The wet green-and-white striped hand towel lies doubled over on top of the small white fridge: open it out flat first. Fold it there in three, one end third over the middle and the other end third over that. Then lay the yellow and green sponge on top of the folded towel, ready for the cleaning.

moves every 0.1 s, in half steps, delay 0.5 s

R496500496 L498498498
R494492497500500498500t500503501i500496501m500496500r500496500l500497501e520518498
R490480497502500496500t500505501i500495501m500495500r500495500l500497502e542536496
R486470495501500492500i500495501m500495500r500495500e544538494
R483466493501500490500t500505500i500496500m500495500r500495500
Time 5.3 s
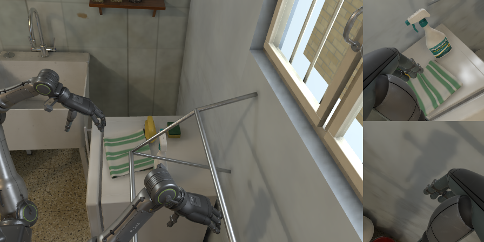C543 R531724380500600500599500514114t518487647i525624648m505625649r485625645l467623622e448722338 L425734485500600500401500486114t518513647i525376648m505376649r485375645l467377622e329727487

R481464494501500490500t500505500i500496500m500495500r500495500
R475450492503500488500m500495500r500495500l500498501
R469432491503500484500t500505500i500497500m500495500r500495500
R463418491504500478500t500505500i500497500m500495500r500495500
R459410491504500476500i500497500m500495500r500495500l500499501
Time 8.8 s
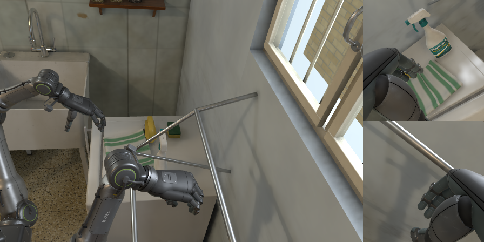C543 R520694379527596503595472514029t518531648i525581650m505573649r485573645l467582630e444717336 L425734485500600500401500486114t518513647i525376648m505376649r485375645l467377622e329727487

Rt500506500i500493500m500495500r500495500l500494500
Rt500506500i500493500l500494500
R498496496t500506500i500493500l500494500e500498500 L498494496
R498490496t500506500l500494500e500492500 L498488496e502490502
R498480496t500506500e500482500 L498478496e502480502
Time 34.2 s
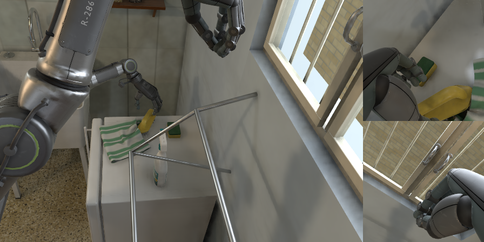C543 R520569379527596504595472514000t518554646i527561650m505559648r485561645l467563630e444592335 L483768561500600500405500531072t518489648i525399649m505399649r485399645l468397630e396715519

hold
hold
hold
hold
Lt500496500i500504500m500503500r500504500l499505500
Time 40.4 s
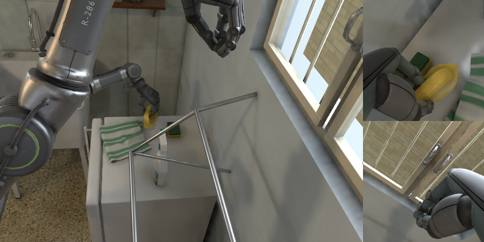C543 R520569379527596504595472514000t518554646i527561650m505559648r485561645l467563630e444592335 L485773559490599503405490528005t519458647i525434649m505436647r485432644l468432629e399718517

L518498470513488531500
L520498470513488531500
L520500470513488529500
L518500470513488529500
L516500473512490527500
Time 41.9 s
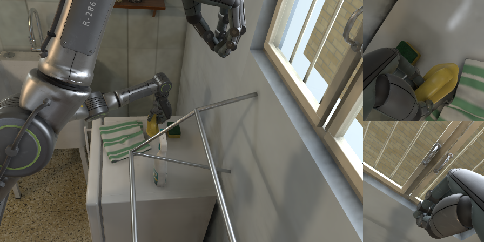C543 R521569379527596504595473514000t518554646i527561650m505559648r485561645l467563630e444592335 L492774547443581513419442502005t518458647i525434649m505436647r485432644l468431629e430718501

L504510496
L502510496
L504510496
L502510496i500508497m500502499l501502499
L500508496
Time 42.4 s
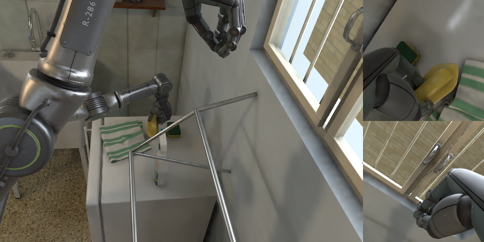C543 R521569379527596504595473514000t518554646i527561650m505559648r485561645l467563630e444592335 L492775547443581514418442502005t518458647i525434649m505436647r485432644l468431629e430718500

L498508496
L498508496
L498510496
L497510494
L497510494
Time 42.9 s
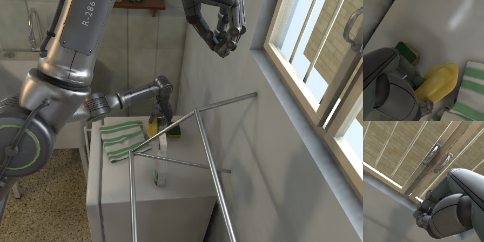C543 R521569379527596504595473514000t518554646i527561650m505559648r485561645l467563630e444592335 L494778547443581513419442502004t518458647i525435649m505436647r485432644l467431629e432717499

L496510494
L496506496
L496502496
Lt500487496i499506498m500503498
hold
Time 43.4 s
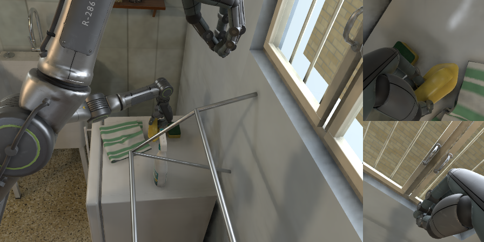C543 R521569379527596504595473514000t518554646i527561650m505559648r485561645l467563630e444592335 L494781547443581514418442502004t518458647i525435648m505436647r485432644l467431629e433717498

hold
L497496494502500500500
L497498494t500490497i500505499m501502499l501501500
Lt500497499i500502500m500501500r500501500
L496502496t500501500i500500499m500499500r500499500l500499500
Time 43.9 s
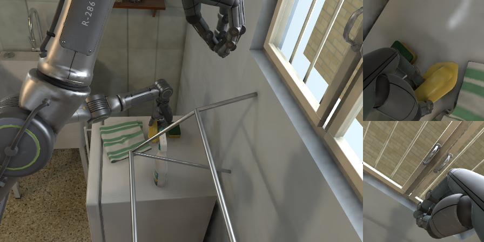C543 R521569379527596504595473514000t518554646i527561650m505559648r485561645l467563630e444592335 L494782547443581513418442502004t518458647i525435648m505437647r485432644l467431629e433718498

Li500500499
Lt500501500i500499500m500498500r500498500l500498500
Li500498501l500498500
Lt500503500i500496500m500497500r500497500l500497500
Lt500507500i500491500m500490501r500493500l500492500
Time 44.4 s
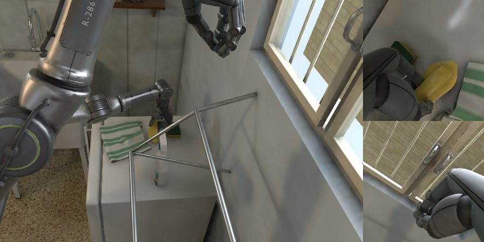C543 R521569379527596504595473514000t518554646i527561650m505559648r485561645l467563630e444592335 L494783547443581514419442502005t518458647i525435649m505437647r485432644l467431629e433718497

L497492494t500510500i500487500m500486501r500490500l500489501
L500480496t500512501i500485501m500485502r500489500l500488501
L504464496t500512501i500486501m500486502r500488500l500487501
L506450497t500512500i500488500m500487501r500488500l500487500
L506440497500502498500t500512500i500488500m500487500r500488500l500487500
L500424498495510492500t500512500i500489500m500488500r500488500l500489500
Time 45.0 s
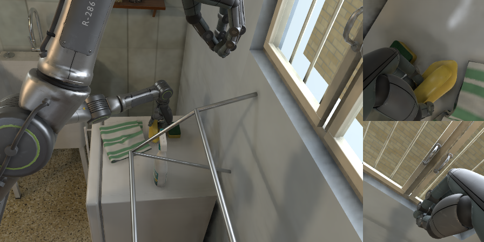C543 R521569379527596504595473514000t518554646i527561650m505559648r485561645l467563630e444592335 L494783547443581514418442502013t518462647i524431648m505432647r485428644l467427629e433718497

L490408497489520487500t500512500i500489500m500489500r500488500l501492500
L478404496484528481500t500512500i500489500m500489500r500489500l500489499
L463416491482532477500t500512500i500489500m500489500r500489500l500489498
L449440486482534475500t500512500i500489500m500489500r500489500l500489497
L434466482482536475500t500511500i500489500m500489500r500489500l500491496
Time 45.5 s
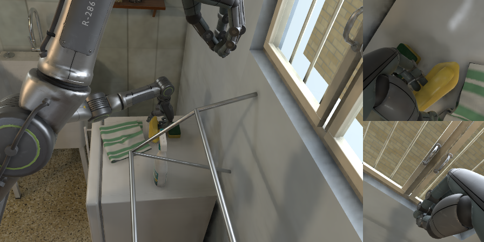C543 R521569379527596504595473514000t518554646i527561650m505559648r485561645l467563630e444592335 L495777547443581514418442502053t518480648i525409649m505409649r485409644l467406630e434716498

L426484476480536476500t500511500i500489500m500489500r500490500l500491496
L420496475480536476500t501510499i500489500m500489500r500491500l499491496
L418500475478536476500i500492499m500491500r500493500l500494497
L416506475478536476500r500494500l500497498
L416512475478536476500t500501500r500496500
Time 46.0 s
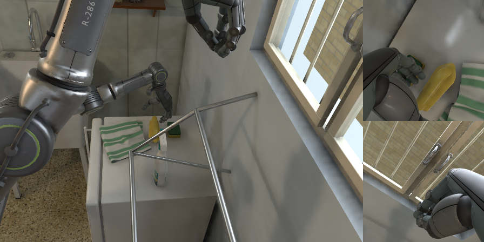C543 R520569379527596504595473514000t518554646i527561650m505559648r485561645l467563630e444592335 L492761546457589516414454522089t517499648i525392649m505392649r485391644l467389628e421715508

L418522477480536476500
L422538479480534478500
L424552478480532478500
L426568478480532478500l499496498
L432576480482530477500
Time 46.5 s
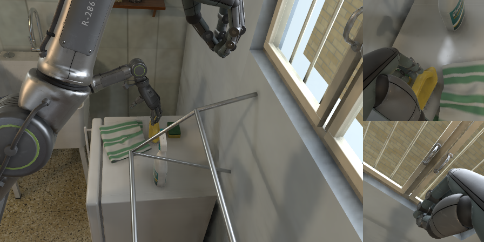C543 R520569379527596504595473514000t518554646i527561650m505559648r485561645l467563630e444592335 L478761542476596513417473549114t518513647i525376648m504376649r485377645l467378623e396718518

L450558484487522485500
hold
L490510495
L496502496500500500500
hold
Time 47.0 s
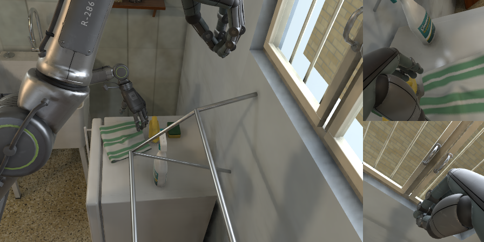C543 R520569379527596504595473514000t518554646i527561650m505559648r485561645l467563630e444592335 L464769537494600504429493570114t518513647i525376648m504376649r485375645l467380624e375718523

hold
hold
L497524492500502500500
L499550486500504500500
L500568482500506500500
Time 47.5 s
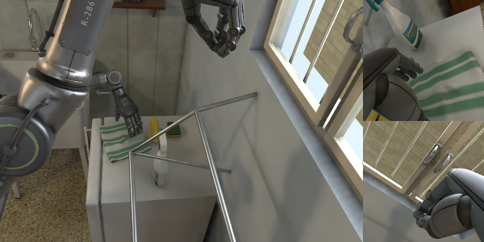C543 R521569379527596504595473514000t518554646i527561650m505559648r485561645l467563630e444592335 L458777536501600498436502576114t518513647i525376648m504376649r485375645l467377622e369720522

L501564484500506500500
L499552488
L497542490
L496532494
L496528494
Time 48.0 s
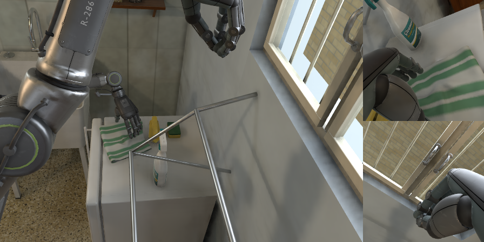C543 R520569379527596504595472514000t518554646i527561650m505559648r485561645l467563630e444592335 L458780535501600499436502577114t518513647i525376648m504376649r485375645l467377622e370723521

L489518487502488500500
L484508477502474500500
L475502468502464500500
L473498464500460498500
L475500464500460498500
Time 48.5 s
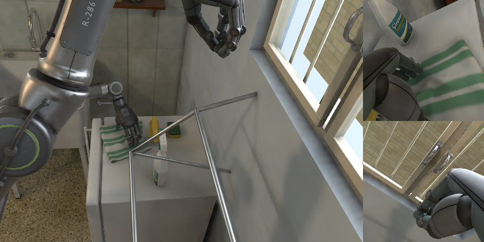C543 R521569379527596504595473514000t518554646i527561650m505559648r485561645l467563630e444592335 L458791533501600498438502578114t518513647i525376648m504376649r485375645l467377622e372730517

L481500467498458498500i501499500m501500500
L486500475498458500500
L488500479498458500500
L491500485500460500500t501499500
L493498489500458498500
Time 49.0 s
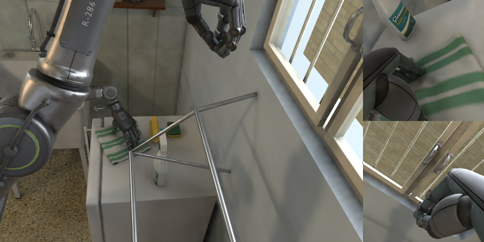C543 R520569379527596504595473514000t518554646i527561650m505559648r485561645l467563630e444592335 L455794529501600500426501568114t518513647i525376648m504375649r485375645l467377622e362730518

L496498494500458498500
L498498500500458498500i499501500
L500498504500458500500m499501500
L503498510500458500500t502499501
L503498512500458500500
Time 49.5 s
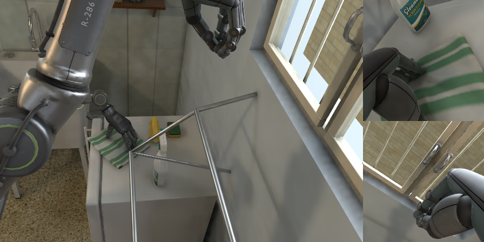C543 R521569379527596504595473514000t518554646i527561650m505559648r485561645l467563630e444592335 L453794524501600499410501544114t517513647i526375648m506375649r485375645l467377622e350727518

L501500516500458500500m499501501
L504500518502458500500
L504500522502458500500
L506500524502458500500t501499500i500501500
L506500526500458500500i500502500m500501500
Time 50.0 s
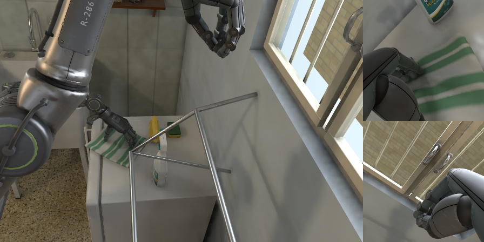C543 R520569379527596504595473514000t518554646i527561650m505559648r485561645l467563630e444592335 L453794525501600499401502517114t518513647i525376648m505375649r485375645l467377622e345726518

L506500528500458500500i500503501
L504500528500458500500t500499500i500503501
L502500528502458500500i500505502
L502500526502460500500t499498500i500505501
L502500518502470500500i500505501
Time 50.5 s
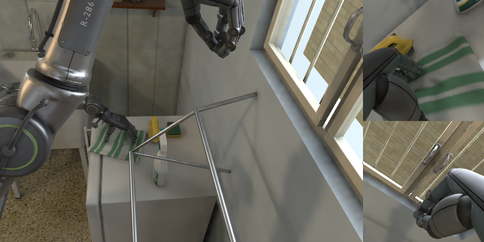C543 R520569379527596504595472514000t518554646i527561650m505559648r485561645l467563630e444592335 L454794529502600500401502488114t519513647i525377648m504375649r485375645l467377622e343727517

Lt499497501
Li500503501
Lt500496500i500504501
Lt501496500m499499499
Li500502500
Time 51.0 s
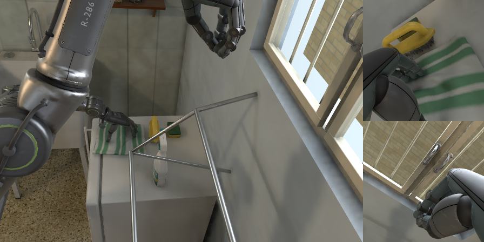C543 R520569379527596504595473514000t518554646i527561650m505559648r485561645l467563630e444592335 L455794534502600500408502461114t519513646i525382650m505376649r485375645l467377622e345729516

hold
Li500502501
Li500502501
Li500503501m500499501
Li500502500
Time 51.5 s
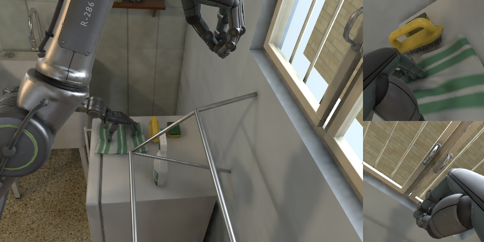C543 R520569379527596504595473514000t518554646i527561650m505559648r485561645l467563630e444592335 L455794536502600501411502454111t518510647i525385651m505376649r485375645l467377622e345730516

Li500501500
Li500500499m500499500
hold
Li500501500
hold
Li500502501
Li500503501
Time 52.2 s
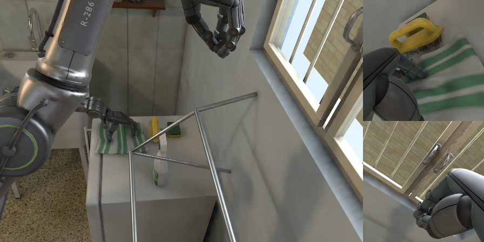C543 R520569379527596504595472514000t518554646i527561650m505559648r485561645l467563630e444592335 L455794536502600501411502454111t518509646i525385651m505376649r485375645l467377622e345730516

hold
Li500504501
Li500503501
Lm500499499
Li500502500
hold
Li500501500
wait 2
Li500501500
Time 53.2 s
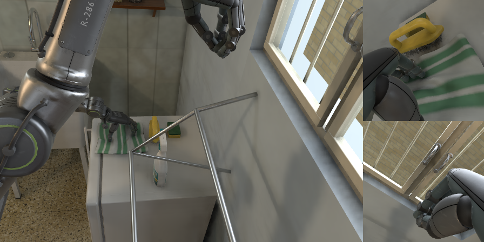C543 R520569379527596504595473514000t518554646i527561650m505559648r485561645l467563630e444592335 L455794536502600501411502454111t518509646i525386651m505375649r485375645l467377622e345730516

Lm500499501
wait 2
Li500502501
Lm499499500
L498498498t500494503m499501500r500501500l500501500
L498488498t500489502i500501499m500505500r500505500l500503502
L498474498t500486501i500503498m500508499r500508500l500505503
L496462500i500505498m500511500r500510500l500507504
L496454500500498500500t499492499i500507499m500511500r500511500l501507503
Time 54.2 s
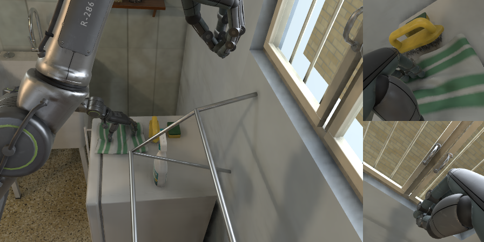C543 R520569379527596504595472514000t518554646i527561650m505559648r485561645l467563630e444592335 L455794536502600501411502454111t518509646i525386651m505375649r485375645l467377622e345730516

L493454507500486500500t499492500i500508500m500511501r500511500l501507503
L489458515500472500500t500491500i500510500m500511500r500511500l500507503
L488466523500458500500t500489500i501511500m500511500r500511500l500508503
L486470527498452500500t500490500i501511500m500511500r500511500l500510502
L488476527500450500500t500491500i500511500m500511500r500511500l500510501
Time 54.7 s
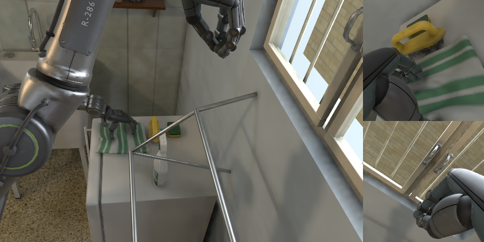C543 R521569379527596504595473514000t518554646i527561650m505559648r485561645l467563630e444592335 L455790536502600501411502454090t518495648i525391649m505385649r485384645l467384626e345728517

L486478529500450502500t500492500i500511500m500511500r500511500l500510500
L486482527500450502500t500493500i500505500m500511500r500511500l500510500
L486484527500450502500t500499500i500504500m500506500r500505500l500510500
L486486527500450500500t500498500m500505500r500504500l500504500
L486490529500450502500t501494499i500505499m500502499l500504500
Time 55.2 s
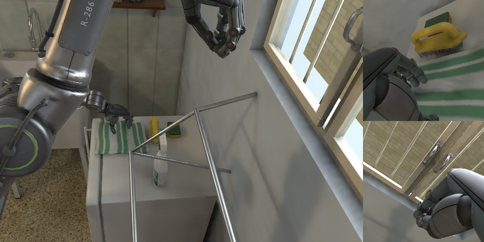C543 R520569379527596504595473514000t518554646i527561650m505559648r485561645l467563630e444592335 L453783540502600500424502435059t518481648i525406649m505402649r485402645l467397630e345722520

L486492529500450502500t500501500i500501500m500501500r500501500l500500499
L486492529500450502500t500501500m500501500r500501500l500502500
L486492527500450502500t500501500l500501500
L486492527500450500500t500499500
L486492527500450500500
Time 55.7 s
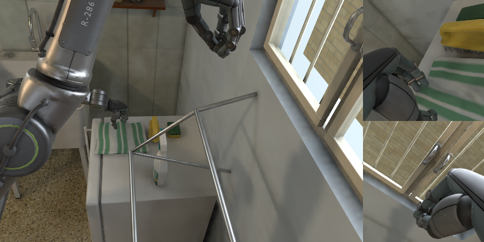C543 R520569379527596504595473514000t518554646i527561650m505559648r485561645l467563630e444592335 L451780546501600500451501413042t518475648i525415649m505414649r485414645l467410630e349723520

L484492527500450502500
L488492521500462502500
hold
hold
hold
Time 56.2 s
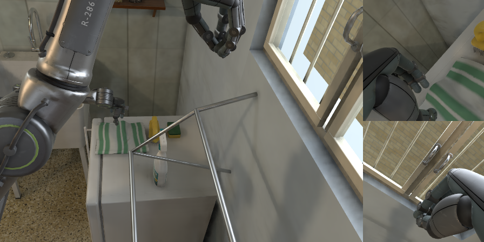C543 R521569379527596504595473514000t518554646i527561650m505559648r485561645l467563630e444592335 L449779552501600500484500401039t518473648i525416649m505416649r485415645l467412630e356726519

hold
L522508504505494510500t500503500i500497500m500497500r500497500l500498500
L547520510508486521500l500497500
L569530512511482531500i500497500
L575534510511480535500
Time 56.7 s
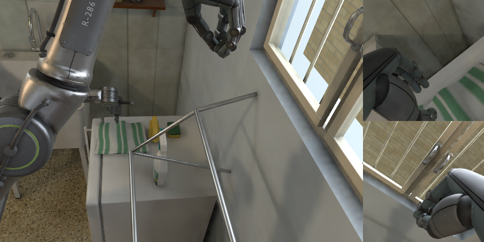C543 R521569379527596504595473514000t518554646i527561650m505559648r485561645l467563630e444592335 L447779556500600499504499400039t518473648i525416649m505416649r485415645l467412630e361728519

L569534504511482531500
L554532501508484527500
L534530497
L518528494505496510500
L505528494
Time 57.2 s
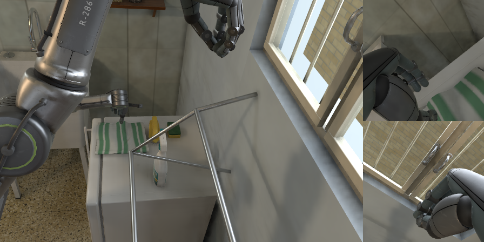C543 R520569379527596504595472514000t518554646i527561650m505559648r485561645l467563630e444592335 L453782558489599503510504401045t518476648i525413649m505413649r485412645l467410630e374736513

L501526494
L500518496
hold
hold
hold
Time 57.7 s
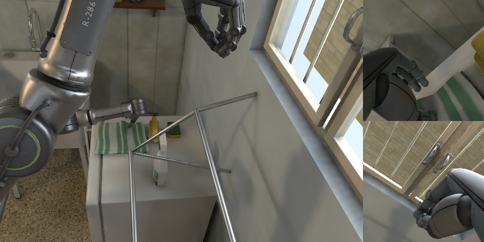C543 R521569379527596504595472514000t518554646i527561650m505559648r485561645l467563630e444592335 L462789559474597505518510402045t518476648i525413649m505413649r485412645l467409630e397744502

hold
L498498496t500496500i500504500m500504500r500503500l500503500
L499500494t500495500i500506500m500505500r500505500l500505500
L499500490t500495500m500505500r500505500
L499498490t500496500i500506500m500505500r500505500l500505500
L499498490t500496500i500506500m500505500r500505500l500505500
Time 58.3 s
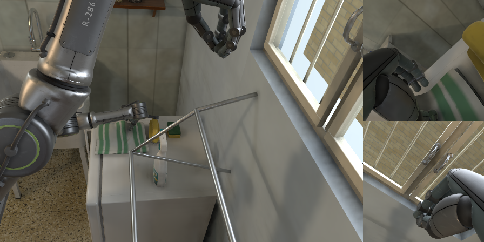C543 R521569379527596504595473514000t518554646i527561650m505559648r485561645l467563630e444592335 L462792558474596506517510402045t518476648i525413649m505413649r485412645l467409630e398746500

L499498490i500506500m500505500r500505500l500505500
L499498488t500496500i500506500m500506500r500505500l500505500
L499498488t500496500i500506500m500506500r500505500l500506500
L501498488t500496500i500506500m500506500r500505500l501506500
L501498488t500496500i500506500m500506500r500505500l501506500
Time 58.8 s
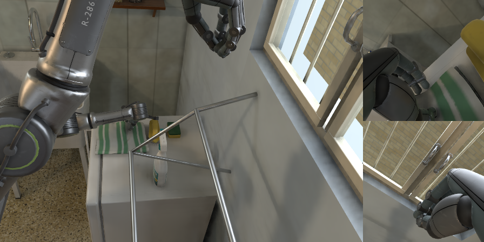C543 R521569379527596504595473514000t518554646i527561650m505559648r485561645l467563630e444592335 L462792557474596506517510402034t518471648i525419649m505419649r485417645l467415630e398747500

L501498488t500496500i500506500m500506500r500505500l500506500
L501498488t500496500i500506500m500506500r500505500l500505500
L499498490t500496500i500507499m500506499r500505500l500505500
L499498490t500496500i500507499m500506499r500505500l500506500
L499498492t500496500i500506499m500506499r500505500l500506500
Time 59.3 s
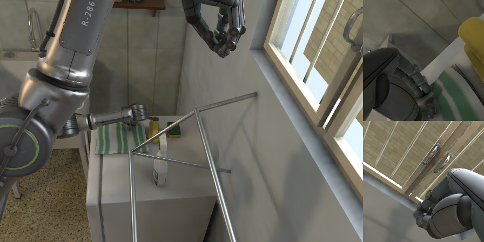C543 R520569379527596504595473514000t518554646i527561650m505559648r485561645l467563630e444592335 L463792556474596506517510402019t518465648i525428650m505427649r485425645l467423630e398748499

Lt500495500i500506499m500505500r500505500l500506500
Lt500494500m500505500r500505500l500506500
L499494494t500493500m500505500r500505500
L498480482504504496500t501487496i499508497m500504498r500505500
L499462464507510489500t502475491i498515495m501508496
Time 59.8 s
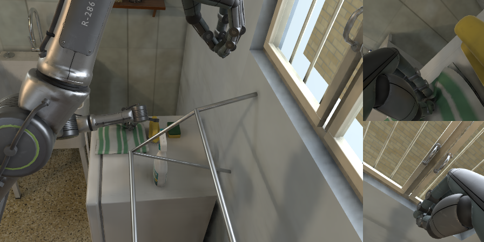C543 R521569379527596504595473514000t518554646i527561650m505559648r485561645l467563630e444592335 L463793554474596506517510402005t518460648i525437649m505436649r485433645l467432630e398748498

L499440444513518487500t503466485i497520491m501510494
L502426426515524485500i497520492
L503418411517528485500
L502422409515526485500i495519492
L502442432511520489500
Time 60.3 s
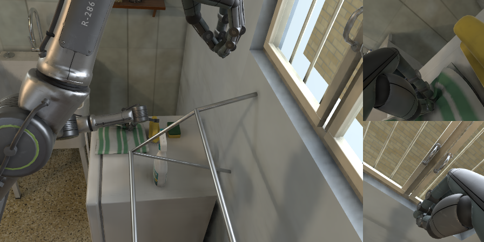C543 R521569379527596504595473514000t518554646i527561650m505559648r485561645l467563630e444592335 L463792553475597506517511402001t518458649i526438650m504440650r485441645l467440630e398749498

hold
hold
hold
hold
hold
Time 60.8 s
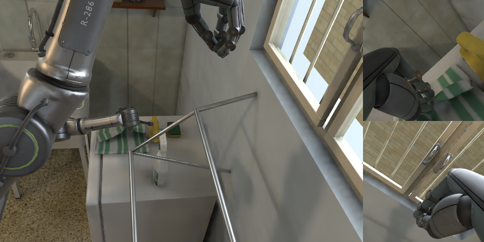C543 R520569379527596504595473514000t518554646i527561650m505559648r485561645l467563630e444592335 L464779540487597519503520402000t519456648i527440650m504442649r485442645l467440630e389753497

hold
hold
hold
hold
hold
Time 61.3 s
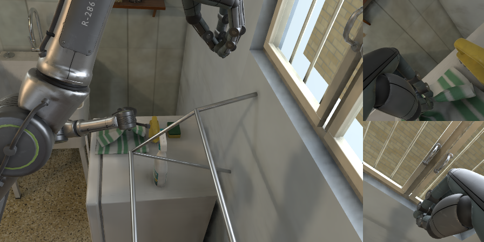C543 R521569379527596504595473514000t518554646i527561650m505559648r485561645l467563630e444592335 L465775536490597522499522402000t518456648i525439650m504442649r485442645l467440630e387755496

L501478466505510494500
L502462432511522489500
L503460399515532483500
L504470387513534483500
L506482381509530487500
L510492381505526494500
